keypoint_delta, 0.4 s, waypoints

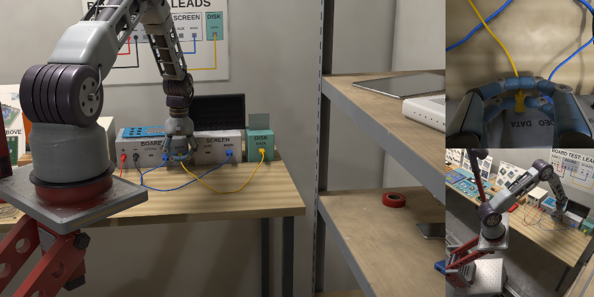R -157 597 1614, -3 100 -1, -100 -3 -7, 0, tips 18 -5 130, 18 4 131, -18 14 131, -18 -14 131. Base. Camera 1437, -1 33 94, 100 3 0

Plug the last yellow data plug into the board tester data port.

R500499509500500501500500501t500516487i500474478m500473481r500527480 B500500500
